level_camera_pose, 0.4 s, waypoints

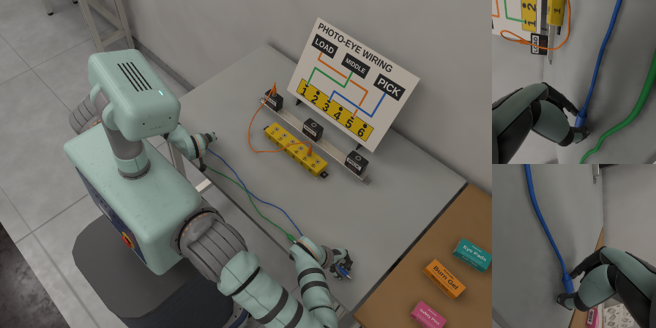R 297 1201 423, 40 81 -42, 72 0 69, 17, tips 12 19 105, 12 60 106, 5 36 62. L -155 1201 907, -38 83 41, -73 0 -69, 10, tips 13 -23 104, 13 -57 105, 5 -36 61. Base. Camera 1212, 0 83 56, 100 0 0
R574800356540581458572500569017t500500500i500500500m500500500 L461800477462583541427500431010t500500500i500500500m500500500 B500500500

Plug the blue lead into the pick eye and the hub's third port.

R574800355540581458572500569005t501507500i501490500 L461801477461583541427500431000t501490497i501510497m500500496
